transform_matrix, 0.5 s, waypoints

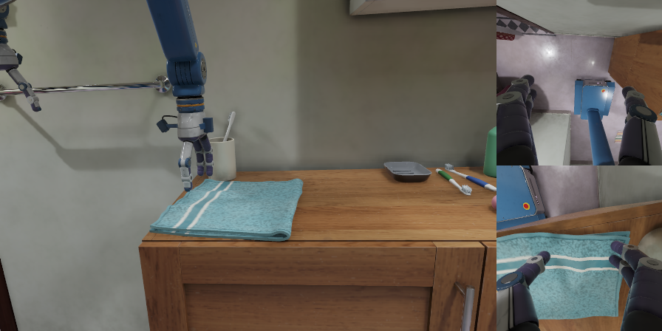R 598 -250 50, 1 0 -100, 99 -12 1, 90, tips 0 -53 146, 12 54 147, -12 54 147. L 659 225 220, 0 0 -100, 0 -100 0, 126, tips 0 75 145, 12 -74 147, -12 -74 147. Camera -153 -452 267, 96 11 -25, 10 -99 -5
right matrix: 0.118 0.993 0.009 0.598 0.993 -0.118 0.002 -0.250 0.003 0.008 -1.000 0.050; gripper: 0.090; thumb: 0.000 -0.053 0.146; index: 0.012 0.054 0.147; middle: -0.012 0.054 0.147
left matrix: 1.000 -0.002 -0.002 0.659 -0.002 -1.000 -0.001 0.225 -0.002 0.001 -1.000 0.220; gripper: 0.126; thumb: 0.000 0.075 0.145; index: 0.012 -0.074 0.147; middle: -0.012 -0.074 0.147

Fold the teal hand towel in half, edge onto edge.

right matrix: 0.080 0.997 0.000 0.632 0.997 -0.080 0.002 -0.337 0.002 0.000 -1.000 0.064; gripper: 0.058; thumb: 0.000 -0.041 0.146; index: 0.012 0.032 0.147; middle: -0.012 0.032 0.147
left matrix: 1.000 -0.002 0.000 0.659 -0.002 -1.000 -0.001 0.225 0.000 0.001 -1.000 0.220
